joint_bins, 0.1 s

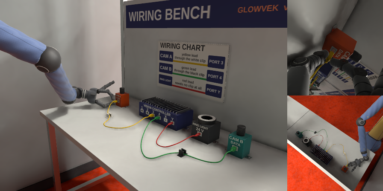R joints 59 17 -112 65 46 -78 53, 1011 -168 54, 84 -49 -24, 42 32 85, 68, tips 0 -29 180, 15 127 155, -15 -3 166. Torso joints 931. Base. Camera 184 -1449 518, 63 73 -28, 76 -65 1

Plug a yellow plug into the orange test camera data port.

128 128 129 127 127 129 128 88 128 128 128 128 128 128 128 128 128 128 128 128 128
